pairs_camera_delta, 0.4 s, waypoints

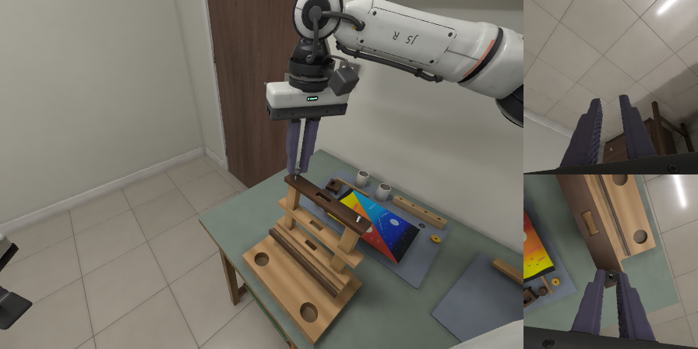R 75 -18 450, 0 76 64, -98 11 -13, 16. L -397 211 316, -43 60 67, -3 74 -68, 24. Base. Head -20 40. Camera 1378, 0 -77 -64

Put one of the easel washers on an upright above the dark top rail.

R: position x=-1 y=+4 z=+7 rotation rx=-0.2 ry=+0.0 rz=+0.0 grip=-6 | L: position x=+0 y=+0 z=+0 | base forward=+0 left=+0 turn_left=+0.0 | head pan=+0.1 tilt=+0.0
